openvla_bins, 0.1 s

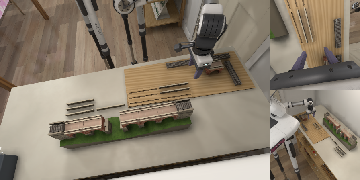R 256 -88 650, 12 48 87, -13 -86 49, 60. Base. Camera 670, -12 -47 -87

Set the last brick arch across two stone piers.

144 121 134 128 128 128 139 128 128 128
